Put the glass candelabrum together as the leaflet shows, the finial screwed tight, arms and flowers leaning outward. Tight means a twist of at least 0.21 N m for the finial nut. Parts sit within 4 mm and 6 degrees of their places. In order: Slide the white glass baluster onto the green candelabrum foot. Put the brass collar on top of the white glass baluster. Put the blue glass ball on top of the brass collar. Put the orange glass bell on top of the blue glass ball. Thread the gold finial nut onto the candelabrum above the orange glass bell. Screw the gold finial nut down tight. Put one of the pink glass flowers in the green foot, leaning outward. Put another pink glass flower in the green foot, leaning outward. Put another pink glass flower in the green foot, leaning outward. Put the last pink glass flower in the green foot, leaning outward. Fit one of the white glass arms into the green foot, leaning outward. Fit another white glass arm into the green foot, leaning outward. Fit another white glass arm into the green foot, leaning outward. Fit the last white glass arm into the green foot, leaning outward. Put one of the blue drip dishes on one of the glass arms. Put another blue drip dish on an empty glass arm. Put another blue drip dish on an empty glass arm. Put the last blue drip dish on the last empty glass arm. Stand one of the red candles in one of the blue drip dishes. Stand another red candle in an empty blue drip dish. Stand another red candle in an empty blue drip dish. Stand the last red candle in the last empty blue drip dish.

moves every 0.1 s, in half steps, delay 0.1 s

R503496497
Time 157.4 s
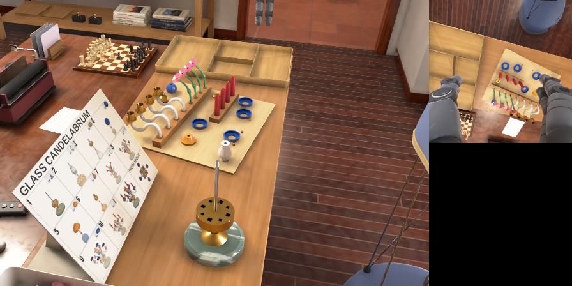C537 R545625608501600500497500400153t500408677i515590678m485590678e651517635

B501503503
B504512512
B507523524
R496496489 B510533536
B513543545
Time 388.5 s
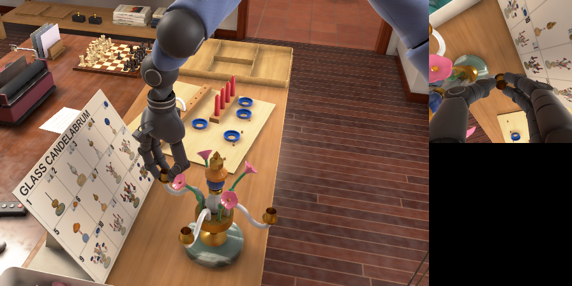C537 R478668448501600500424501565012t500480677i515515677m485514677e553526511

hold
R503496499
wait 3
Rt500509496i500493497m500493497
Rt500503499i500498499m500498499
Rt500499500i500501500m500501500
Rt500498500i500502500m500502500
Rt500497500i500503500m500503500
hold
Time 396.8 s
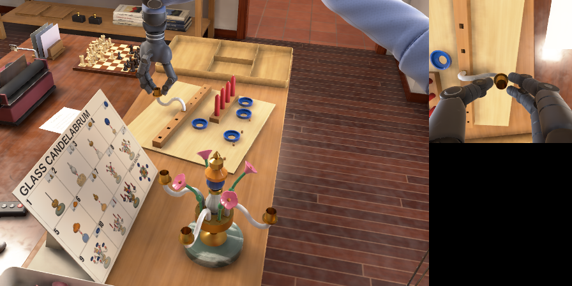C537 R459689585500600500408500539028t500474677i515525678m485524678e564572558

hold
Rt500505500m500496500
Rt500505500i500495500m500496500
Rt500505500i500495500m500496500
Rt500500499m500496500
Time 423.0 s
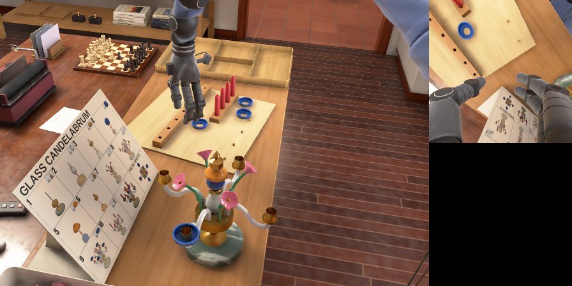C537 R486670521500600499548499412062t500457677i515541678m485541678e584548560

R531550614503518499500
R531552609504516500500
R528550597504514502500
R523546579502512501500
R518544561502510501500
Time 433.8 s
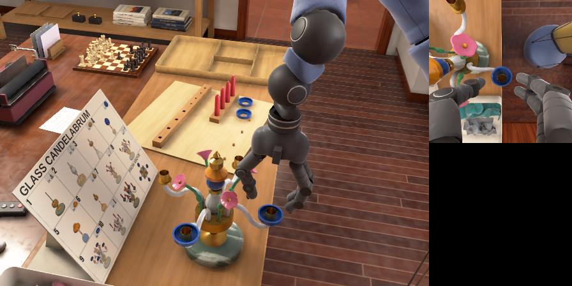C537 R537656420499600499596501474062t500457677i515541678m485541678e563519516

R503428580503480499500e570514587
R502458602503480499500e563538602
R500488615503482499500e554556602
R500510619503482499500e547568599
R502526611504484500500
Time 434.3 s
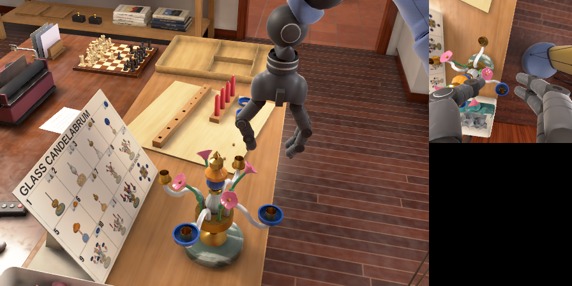C537 R537640444500600498600500492062t500457677i515541678m485541678e583525542

R502530600504488502500
R504532592504490502500
R505532586504490500500e548530544
R502530582506490501500e567474513
R504526583506490501500e579444497
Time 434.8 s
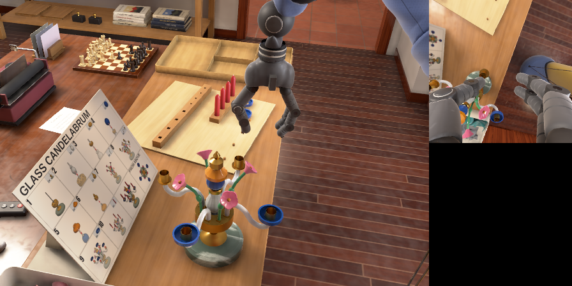C537 R536649471500600498600500505062t500457677i515541678m485541678e595544563

R502532596504490502500e581454500
R502536611501488503500e579488519
R502540620501486503500
R500542623502486501500
R500544621502486501500
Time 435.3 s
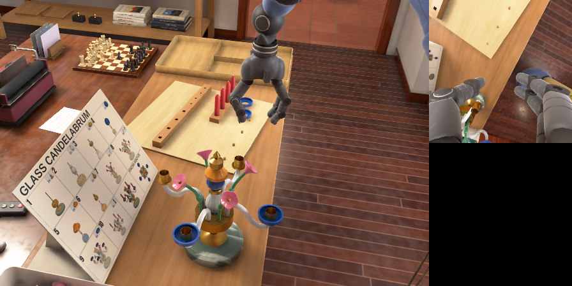C537 R536659500500600499599500516062t500457677i515541678m485541678e617537567

R502542620504486502500
R501540622504486502500
R501542622504486502500
R501544622504486502500
R501544622504486502500
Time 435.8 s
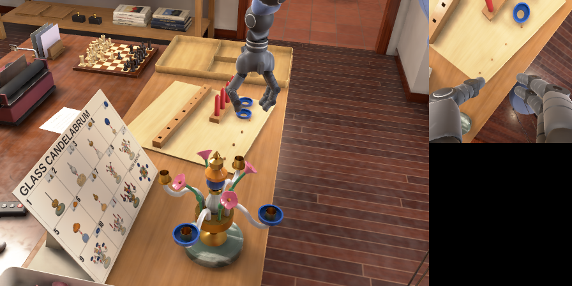C537 R535671534500600499595500530062t500457677i515541678m485541678e629538570

R500544619504486502500
R500546615502486501500
R500546601502488501500
R499546588504490502500
R500542568504492502500
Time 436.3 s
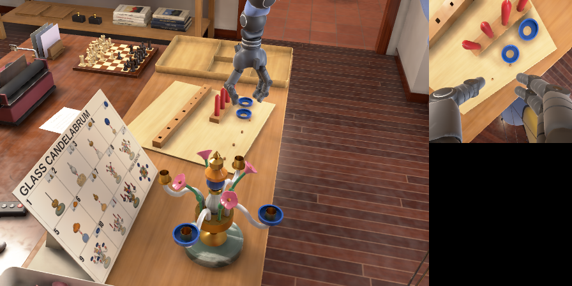C537 R535683564501600499591500541062t500457677i515541678m485541678e630541572

R501538551502494501500
R499530530
R500522513
R501510503
hold
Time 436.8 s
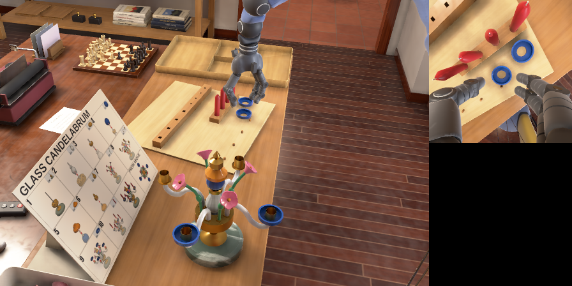C537 R535695579501600499589500546062t500457677i515541678m485541678e626545574

R502498496502498501500
hold
hold
R504512500
R506530501
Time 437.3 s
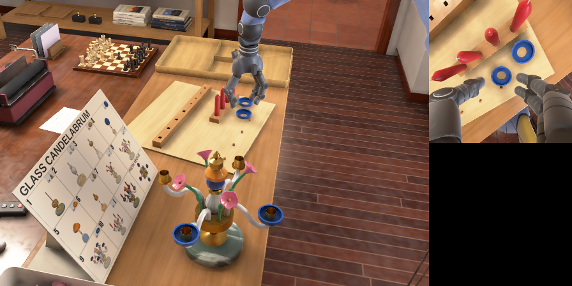C537 R535695579500600500588500547062t500457677i515541678m485541678e626545574

R504536500
R503536499
R501528498
R502518496
R503508497
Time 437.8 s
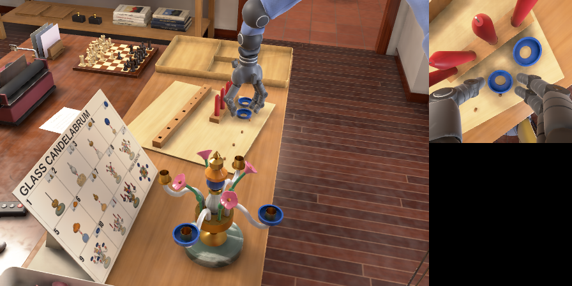C537 R535705579500600500588500547062t500457677i515541678m485541678e623549575

hold
hold
Rt500505500i500495500m500495500
hold
Rt500505500
Rt500505500i500495500m500495500
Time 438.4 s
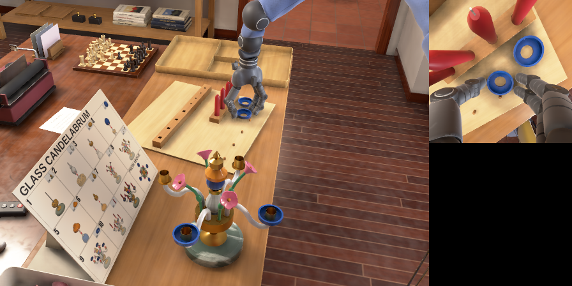C537 R535706579500600500588500547056t500460677i515538678m485539678e622550576

Rt500505500i500495500m500495500
Rt500505500i500495500m500495500
Rt500499500i500499500m500501500
Rt500504499i500498500m500497500
Rt500508498i500495499m500495499
Rt500512497i500493498m500492498
hold
Ri500492498m500491498
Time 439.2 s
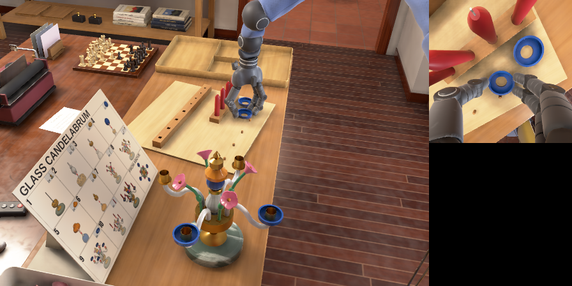C537 R535706579500600500588500547047t500465676i515534678m485535678e622550576

hold
hold
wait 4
R501482498
R501464498500504500500e511496501
R499446493500514500500
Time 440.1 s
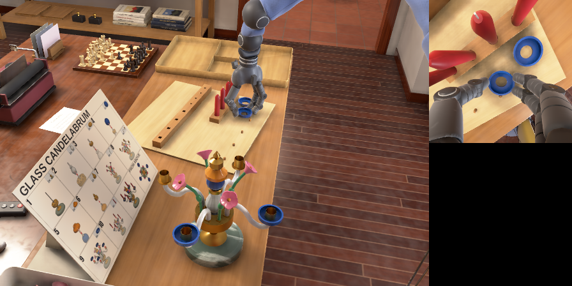C537 R535704579500600500588500547046t500465676i515533678m485535678e623549575

R493434481500528500500
R485426460500540500500
R472422436498550499500
R463428417498554499500
R458438404499554497500
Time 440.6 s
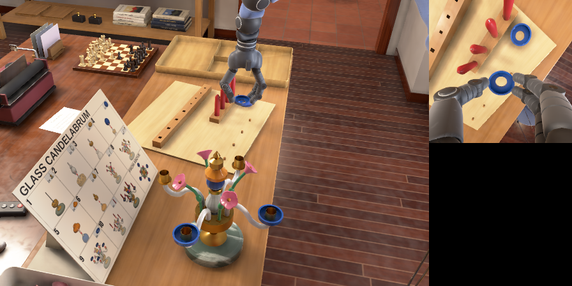C537 R530685568500600500599500513046t500465676i515533678m485535678e628545574

R454448395499554497500
R453456392499552497500e446536508
R452462390498550499500e437544508
R452464390498550499500
R452464390498548499500
